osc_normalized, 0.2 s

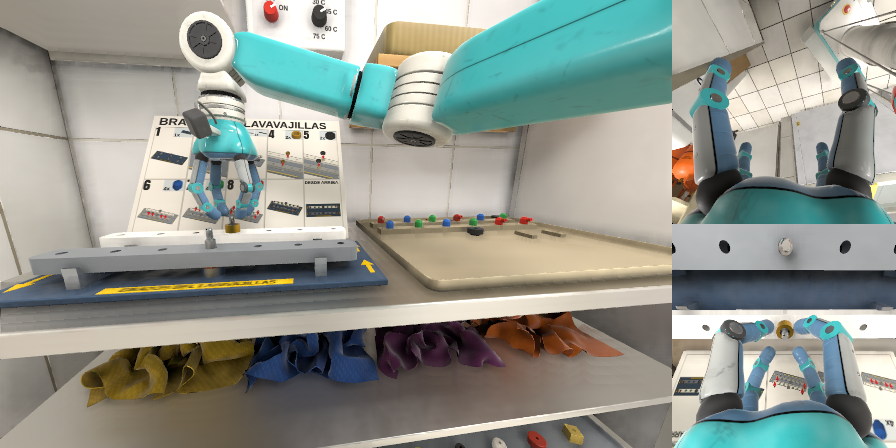R 532 -113 79, -1 1 -100, 95 31 0, 35, tips 0 -24 123, 24 0 123, 0 24 123, -24 0 123. L 296 340 127, 0 0 -100, 0 -100 0, 126, tips 0 73 123, 73 0 123, 0 -73 123, -73 0 123. Base. Head -34 12. Camera 154 -52 128, 81 -55 -20, -56 -83 0

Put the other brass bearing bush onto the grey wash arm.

[0.000, 0.000, 0.000, 0.000, 0.000, 0.000, 0.45, 0.000, 0.000, 0.000, 0.000, 0.000, 0.000, 0.000, 0.000, 0.000, 0.000, 0.000, 0.000, 0.000, 0.000, 0.000, 0.000, 0.000, 0.000, -1.00, 0.000, 0.000, 0.000, 0.000, 0.000, 0.000, 0.000, 0.000, 0.000, 0.000, 0.000, 0.000, 0.000, 0.000, 0.000, 0.000, 0.000]
